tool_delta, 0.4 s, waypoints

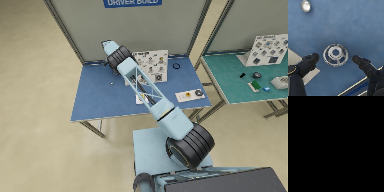R -301 867 851, 0 100 0, -74 1 67, 85, tips 0 -55 176, 30 125 157, 0 53 178, -30 124 157. Base. Camera 916, 0 85 52, 100 0 0

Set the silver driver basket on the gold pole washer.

R500500517500500500501t500500500i500499500m500500500r500500501 B500500500
